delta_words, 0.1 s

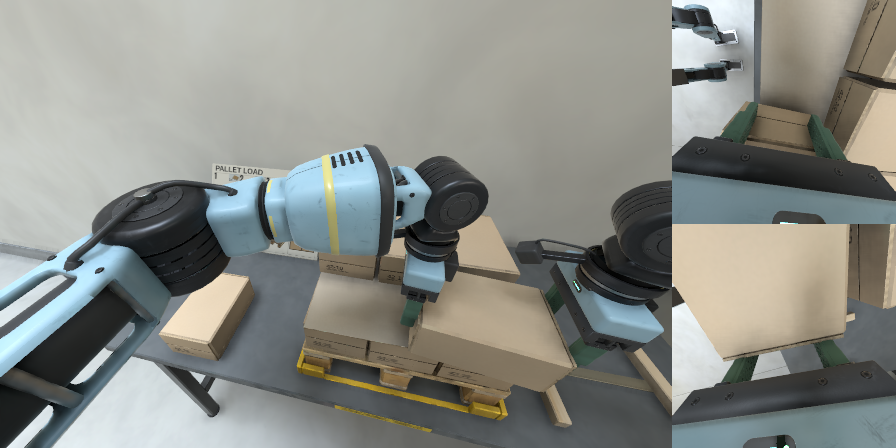R 329 350 186, 3 100 1, 31 -1 95, 71. L 127 352 251, -1 100 0, 30 0 95, 71. Base. Camera 614, 0 60 80, 100 0 0

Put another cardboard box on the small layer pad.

R left 11 up 3 away 1 ccw 1 tipleft 1 close 1 L right 12 up 4 near 6 tipaway 1 tipright 1 close 1 B501493508
